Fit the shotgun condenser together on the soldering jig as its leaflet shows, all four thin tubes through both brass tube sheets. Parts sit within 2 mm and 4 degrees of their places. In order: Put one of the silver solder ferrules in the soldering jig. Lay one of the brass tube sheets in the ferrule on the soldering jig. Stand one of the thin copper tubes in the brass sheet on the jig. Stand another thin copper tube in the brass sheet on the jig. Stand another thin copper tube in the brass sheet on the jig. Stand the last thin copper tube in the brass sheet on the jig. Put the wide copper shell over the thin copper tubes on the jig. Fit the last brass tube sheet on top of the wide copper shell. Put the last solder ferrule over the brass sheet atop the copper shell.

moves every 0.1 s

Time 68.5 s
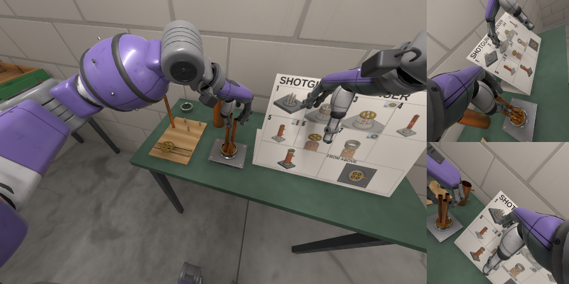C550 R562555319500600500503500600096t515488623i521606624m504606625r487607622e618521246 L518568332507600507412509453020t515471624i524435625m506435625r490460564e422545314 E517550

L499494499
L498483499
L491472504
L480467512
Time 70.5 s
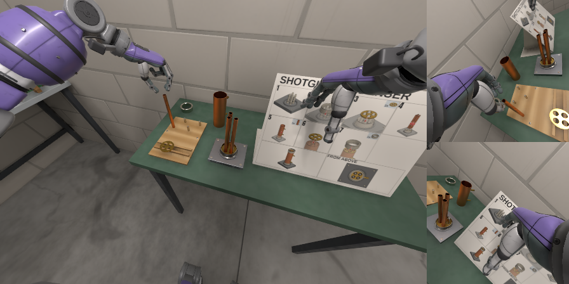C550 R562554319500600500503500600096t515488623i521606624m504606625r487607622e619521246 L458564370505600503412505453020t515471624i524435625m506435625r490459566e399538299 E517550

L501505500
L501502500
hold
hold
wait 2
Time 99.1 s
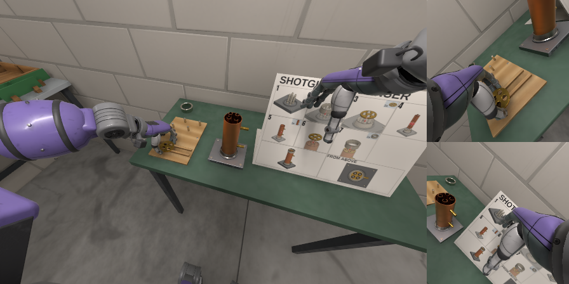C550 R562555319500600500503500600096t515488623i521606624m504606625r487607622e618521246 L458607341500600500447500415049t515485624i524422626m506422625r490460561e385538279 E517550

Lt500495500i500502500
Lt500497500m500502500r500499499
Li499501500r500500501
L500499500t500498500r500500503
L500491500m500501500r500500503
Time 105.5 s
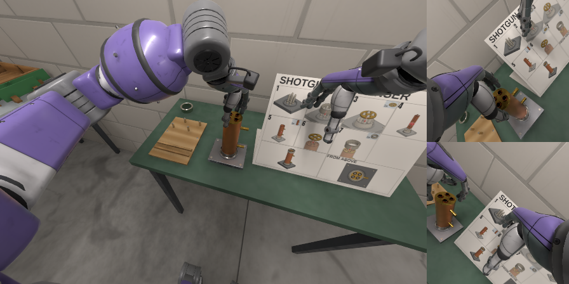C550 R562555319500600500503500600096t515488623i521606624m504606625r487607622e618521246 L517566336498600498442497418062t515492625i524415626m506415626r490460565e432542318 E517550

Lr500500501
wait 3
L499493501
L497481504
L491473514
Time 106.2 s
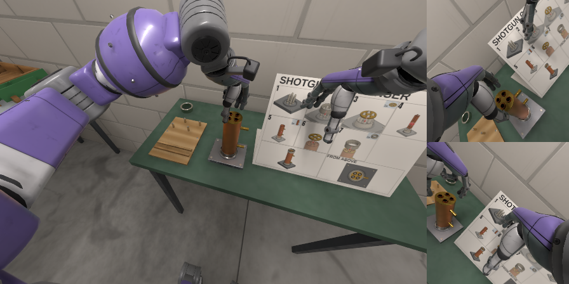C550 R562555319500600500503500600096t515488623i521606624m504606625r487607622e618521246 L516561337498600498442497418062t515492625i524415626m506415626r490460566e432541318 E517550

L481472527t500499500
L473477538500499500500
L469485543
L468494546501499500500
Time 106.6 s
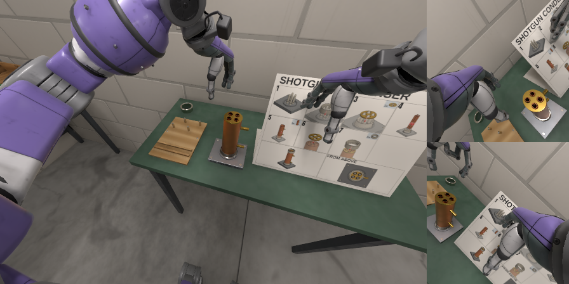C550 R562555319500600500503500600096t515488623i521606624m504606625r487607622e618521246 L505553353498600498443497418062t515492625i524415626m506415626r490460566e427536317 E517550

L469499547501499499500
L468501547e487497495
L468502547
L468501546501499500500
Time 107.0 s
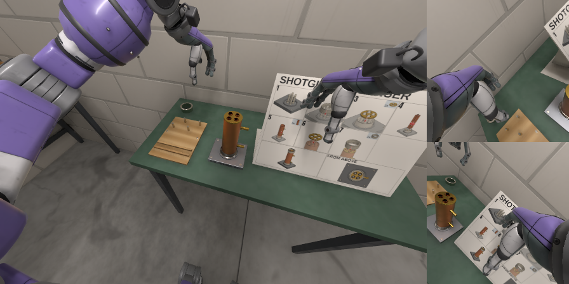C550 R562555319500600500503500600096t515488623i521606624m504606625r487607622e618521246 L492553372499600498444498418062t515492625i524415626m506415626r490460566e422535315 E517550

L469500545
L469502545501499500500
L469505545
L472515541501499500500
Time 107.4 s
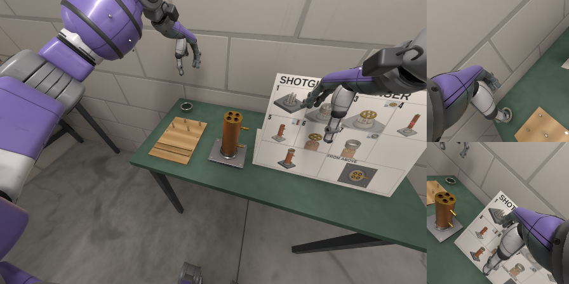C550 R562555319500600500503500600096t515488623i521606624m504606625r487607622e618521246 L479554391499600498444498417062t515492625i524415626m506415626r490460566e424534316 E517550

L476528535501498500500
L483541526
L489550518502499500500
L493555513e500521497
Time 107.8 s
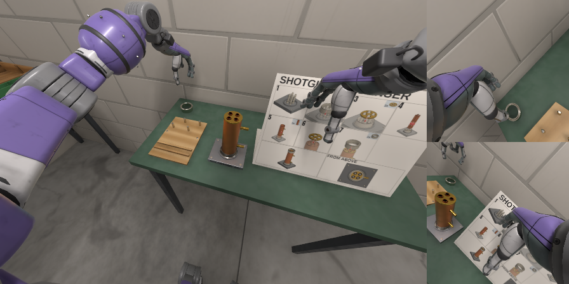C550 R562555319500600500503500600096t515488623i521606624m504606625r487607622e618521246 L472572401499600499446499416062t515492625i524415626m506415626r490460566e427539317 E517550

L494556511501499500500e502520497
L494552509
L494551507500499499500
L495542506
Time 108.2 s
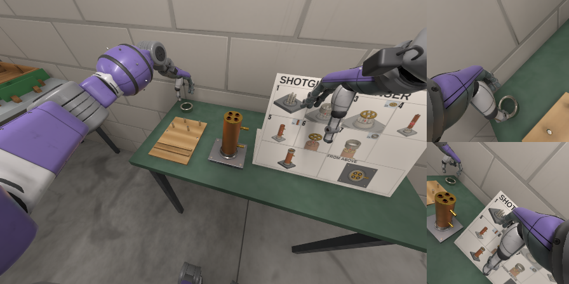C550 R562555319500600500503500600096t515488623i521606624m504606625r487607622e618521246 L470593404500600499447499415062t515492625i524415626m506415626r490460566e429547316 E517550

L497532504
L499518502
L499510501
L500505501
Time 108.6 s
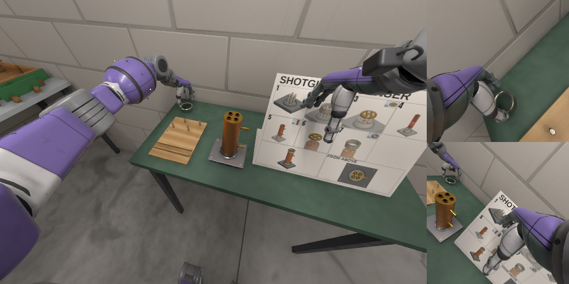C550 R562555319500600500503500600096t515488623i521606624m504606625r487607622e618521246 L469600405500600499447500415062t515492625i524415626m506415626r490460566e431551316 E517550

hold
L500501500
hold
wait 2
L499506501t500507500i500493500m500494500
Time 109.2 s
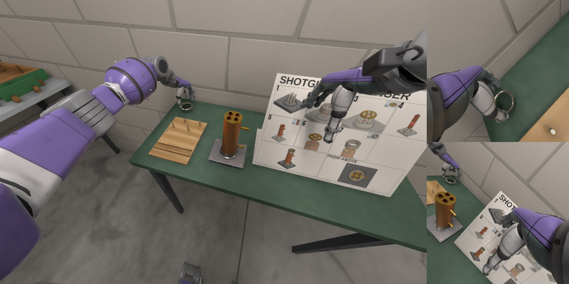C550 R562555319500600500503500600096t515488623i521606624m504606625r487607622e618521246 L469601405500600500447500415062t515492625i524415626m506415626r490460566e432551316 E517550

L498512502501499500500t500510500i500490500m500490500
L499518501
L500519501
L500513500
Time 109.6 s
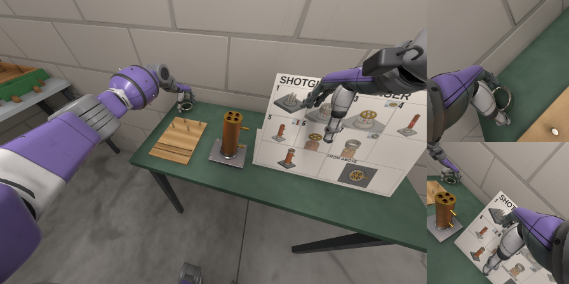C550 R562555319500600500503500600096t515488623i521606624m504606625r487607622e618521246 L469608406500600500448500415081t515501625i524405626m506405626r490460566e433553315 E517550

hold
L500500500
hold
Lt500499500i500502500m500502500
Lt500493500i500508500m500508500
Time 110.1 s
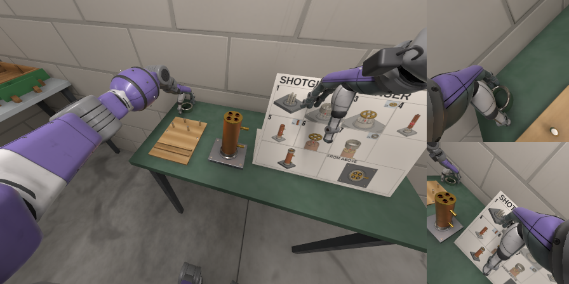C550 R562555319500600500503500600096t515488623i521606624m504606625r487607622e618521246 L469608406500600500448500415080t515501625i524406626m506406626r490460566e434554315 E517550

Lt500490500i500511500m500512500
Lt500490500i500511500m500512500
Lt500491500i500504500m500505500
Lt500498500i500505500m500504500
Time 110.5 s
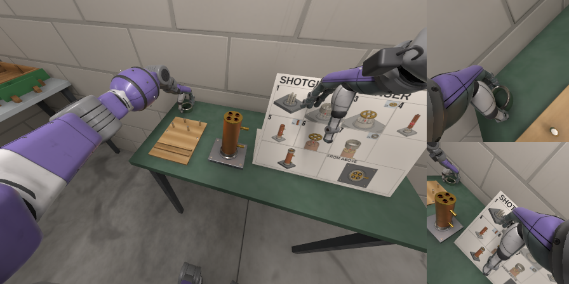C550 R562555319500600500503500600096t515488623i521606624m504606625r487607622e618521246 L469608406500600500448500415058t515490625i524417626m506418626r490460566e434554315 E517550

Lt500502500i499500500m500501500
Lt500495500i499505500m500505499r500500499
Lt501484498i499508499m500508498r500500497
Lt501477497i499511499m500511497
Lt501479497r500500497
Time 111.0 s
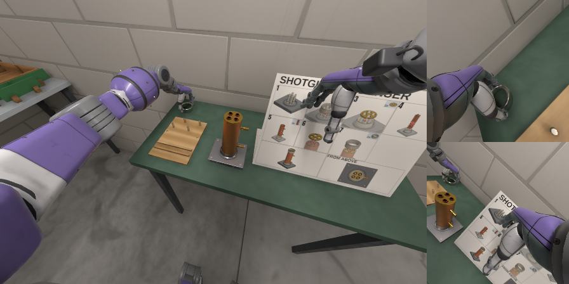C550 R562555319500600500503500600096t515488623i521606624m504606625r487607622e618521246 L469608406500600500448500415053t515488625i523420625m506420625r490460563e434554315 E517550

Lt501478496i499514498m500513497r500500497
Lt501481497i499512498m500512498
Lt501483498i499511499m500511498r500500497
Lt500485499i500509499m500509499r500499497
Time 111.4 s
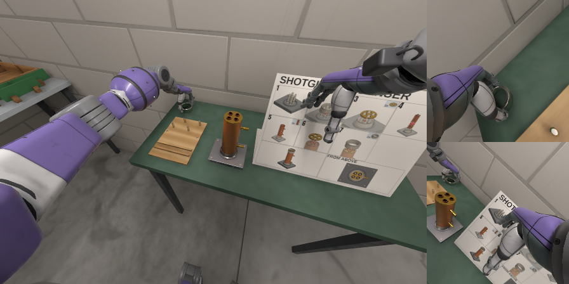C550 R562555319500600500503500600096t515488623i521606624m504606625r487607622e618521246 L469608406500600500448500415053t515489624i523421625m506421625r490460560e434554315 E517550

L500497500t500488499i500506499m500506499
L500486500t500490499r500499498
L501472499500501500500t500491500i499504500m500505499r500499498
L504458496500504500500
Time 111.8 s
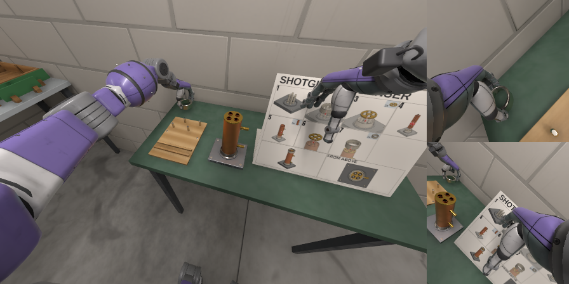C550 R562555319500600500503500600096t515488623i521606624m504606625r487607622e618521246 L469601405500600501447501415054t515490624i524421625m506421625r490458557e432552315 E517550

L506450492500506500500r500499499e488479503
L507445490500506500500t501488499i500506499
L506443490499506500500t501485498i500507499m500507498
L506445491499507500500t501484498
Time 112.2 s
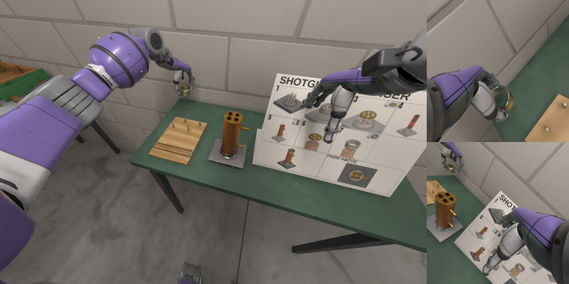C550 R562555319500600500503500600096t515488623i521606624m504606625r487607622e618521246 L472579402500600500439500420054t515490624i524421625m506421625r490458556e428544316 E517550

L506444491500507500500t501486499r500499500
L508445488500507500500t501488499m500506499
L511449483499507500500t501489499i499506499
L518457475499508500500t500490500i499505500m500505500
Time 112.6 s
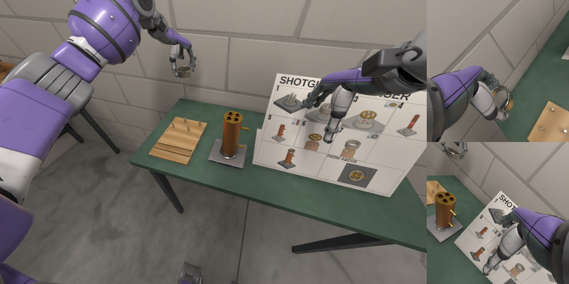C550 R562555319500600500503500600096t515488623i521606624m504606625r487607622e618521246 L475557396500600500432500427054t515490624i524421625m506421625r490457556e428536317 E517550

L524467466500508500500t500491500e490489497
L527482460500507500500i499504500
L528493457499506500500m500505499
L530499455499507499500
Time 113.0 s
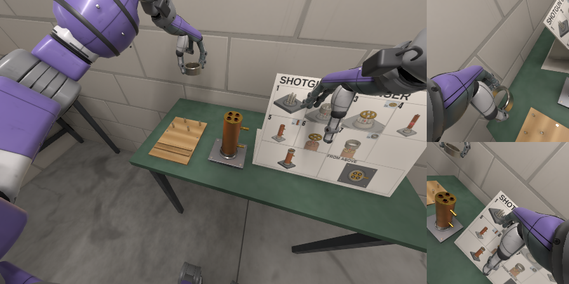C550 R562555319500600500503500600096t515488623i521606624m504606625r487607622e618521246 L487550379500600501425500434054t515490625i524421626m506421626r490457556e423534316 E517550

L532500454499507499500t500489499i499505499
L533500453499507500500
L532500455499506500500
L532501454499506500500
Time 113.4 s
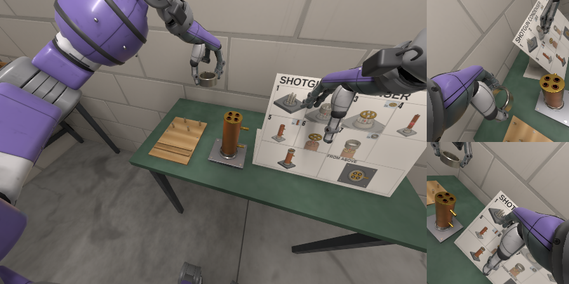C550 R562555319500600500503500600096t515488623i521606624m504606625r487607622e618521246 L500550361500600501419500441054t515490624i523420625m506421626r490457556e422536315 E517550

L531501455500506499500i500505500
L532504454499507499500t501490500e507501503
L531508457499507500500e510503504
L527514463499507500500t500491500e512507504
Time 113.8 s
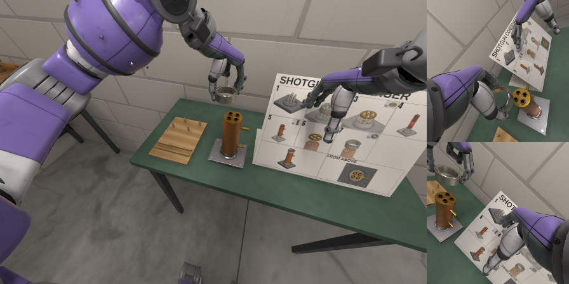C550 R562555319500600500503500600096t515488623i521606624m504606625r487607622e618521246 L513553342500600501414500449054t516490625i524420626m506421626r490457556e425537316 E517550

L521519470500505500500e508511502
L512519481500503500500t500489499
L505515491t500488499i499506499m500506498
L501510497
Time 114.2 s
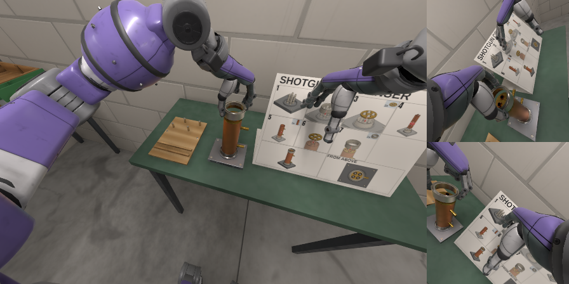C550 R562554319500600500503500600096t515488623i521606624m504606625r487607622e618521246 L517560335500600501412500453054t515490625i524421625m506421626r490457556e427541317 E517550

L500506499
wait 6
L500500500
hold
hold
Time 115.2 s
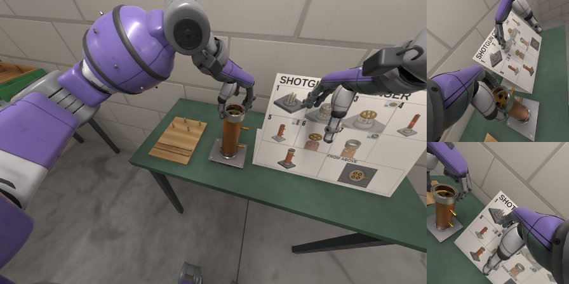C550 R562555319500600500503500600096t515488623i521606624m504606625r487607622e618521246 L517561335500600501412500453054t515490625i524421625m506421625r490457556e427542316 E517550

L500501502499500499500
L500502503
L500502503
L500503501
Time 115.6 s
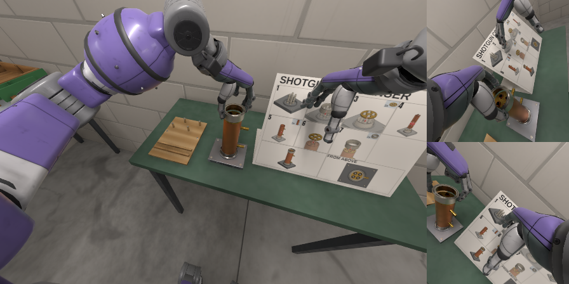C550 R562555319500600500503500600096t515488623i521606624m504606625r487607622e618521246 L517561336501600500412501453054t515490624i524421625m506421625r490457556e427543316 E517550

L500505500
L500507500
L500507500
L500506499
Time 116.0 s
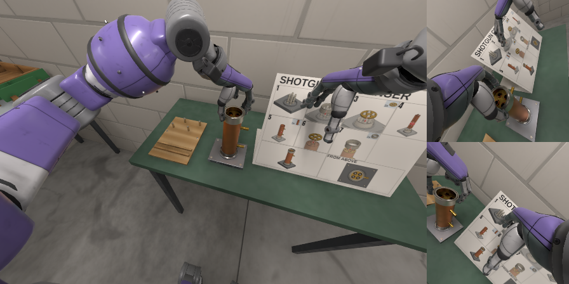C550 R562555319500600500503500600096t515488623i521606624m504606625r487607622e618521246 L517564336501600500412501453054t515490624i524421625m506421625r490457556e426544316 E517550

L500505499
L501503500
hold
L500501500
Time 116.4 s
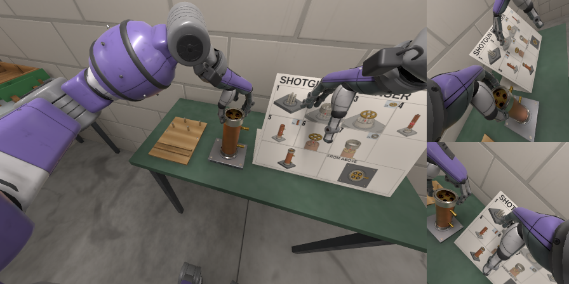C550 R562555319500600500503500600096t515488623i521606624m504606625r487607622e618521246 L517565336501600500412501453054t515490624i524421625m506422625r490457556e426545316 E517550

hold
Lt501487499m501506499
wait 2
Lt500494500i500503500m500503500
Lt499500500i500501500m499500500
Lt500501500i500499500m499499500
Lt500501500i500498500m500498500
Lt500502500i500497500m500498500
Lt500503500i500497500m500497500
Lt500508500i500491500m500490500r500502504
Lt500508500i500489500m500488500r500501505
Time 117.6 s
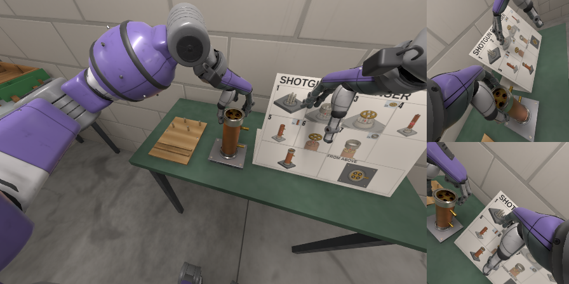C550 R562555319500600500503500600096t515488623i521606624m504606625r487607622e618521246 L517566336501600500412501453064t515495625i524416625m506416625r490457557e426545315 E517550

Lt500505500r500501505
Lt500501500r500501505
Lr500501504
Lr500501504
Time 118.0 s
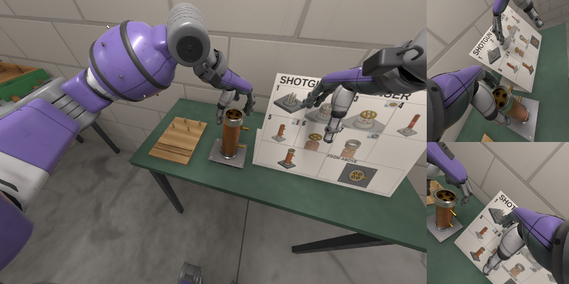C550 R562555319500600500503500600096t515488623i521606624m504606625r487607622e618521246 L517566336501600500412501453078t515500625i524407625m506407625r490459564e426545315 E517550

hold
hold
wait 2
L499495500
L499485500
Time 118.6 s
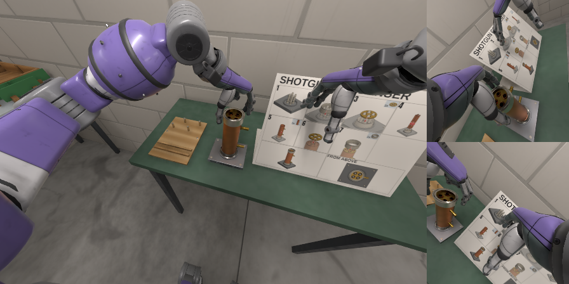C550 R562555319500600500503500600096t515488623i521606624m504606625r487607622e618521246 L517564336501600500412501453078t515500625i524407625m506407625r490459566e426545316 E517550

L494475499
L486468495
L474472491
L464485486
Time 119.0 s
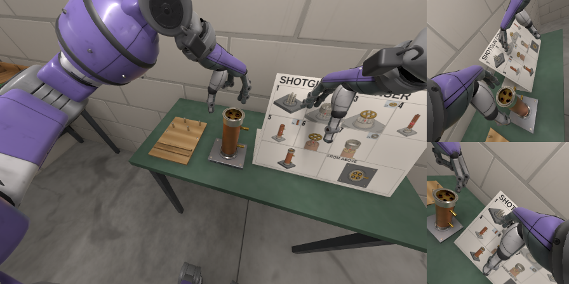C550 R562555319500600500503500600096t515488623i521606624m504606625r487607622e618521246 L510553334501600500412501453078t515500625i524407625m506407625r490459566e423539315 E517550

L458496484
L459501484e458495475
L466501486
L475500490
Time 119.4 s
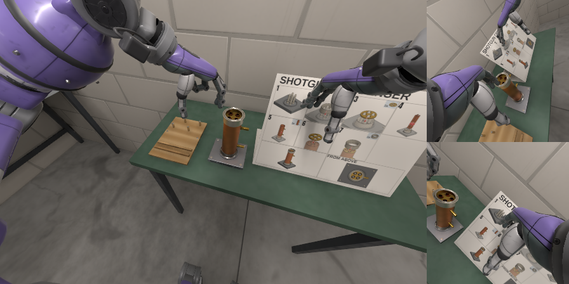C550 R562555319500600500503500600096t515488623i521606624m504606625r487607622e619521246 L494553327501600500412501452078t515500625i524407625m506407625r490459566e407538306 E517550

L484500494
L491500497
L495500498
hold
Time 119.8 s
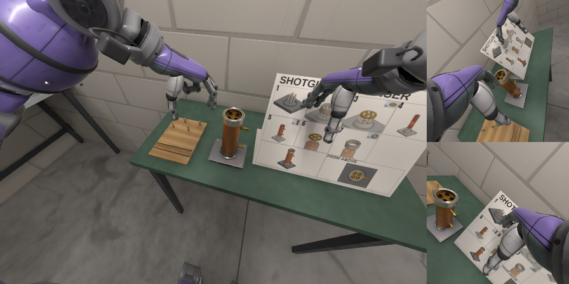C550 R562555319500600500503500600096t515488623i521606624m504606625r487607622e618521246 L491553326501600500412501453078t515500625i524407625m506407625r490459566e402537302 E517550

hold
hold
hold
hold
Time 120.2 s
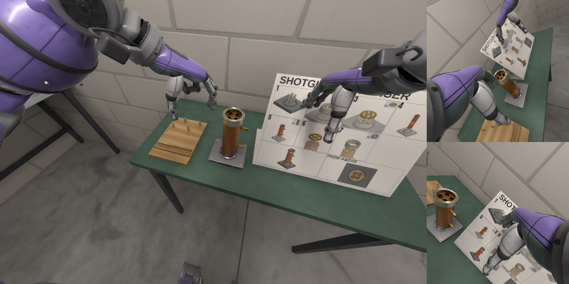C550 R562555319500600500503500600096t515488623i521606624m504606625r487607622e618521246 L491553326501600500412501453078t515500625i524407625m506407625r490459566e402537302 E517550

hold
hold
hold
hold
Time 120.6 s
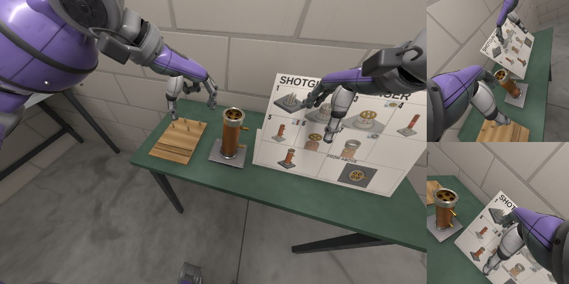C550 R562555319500600500503500600096t515488623i521606624m504606625r487607622e618521246 L491553326501600500412501453078t515500625i524407625m506407625r490459566e402537302 E517550

done
